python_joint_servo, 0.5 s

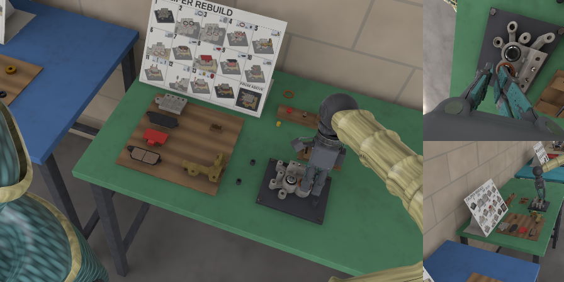R joints 134 52 36 107 117 81 -62, 654 -377 77, -23 -6 -97, 96 15 -24, 14. Torso joints 561. Base. Camera -6 -359 971, 57 24 -78, 46 -88 7
arm.servo_j([2.332, 0.906, 0.633, 1.870, 2.033, 1.407, -1.074])
arm.gripper.move(0.014)
torso.move(0.561)
base.move(0.000, 0.000, 0.000)

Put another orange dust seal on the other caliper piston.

arm.servo_j([2.286, 0.811, 0.719, 1.744, 2.041, 1.418, -1.275])
